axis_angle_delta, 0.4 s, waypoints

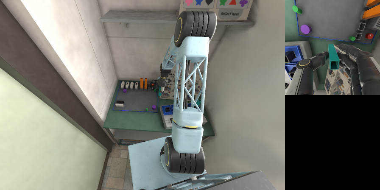R 678 -160 165, 5 -2 -100, 98 -20 6, 17, tips 0 -21 176, 30 28 178, 0 19 179, -30 28 178. Base. Camera 15 186 951, 62 -14 -77, -22 -98 0

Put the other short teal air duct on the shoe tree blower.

position: -12.3 -8.6 3.0; rotation: 0.04 0.13 0.99 3.4; gripper: 0.2; thumb: 0.0 1.0 -0.3; index: 0.0 0.0 0.0; middle: 0.0 -1.3 -0.5; ring: 0.0 0.0 0.0
base: 0.0 0.0 0.0
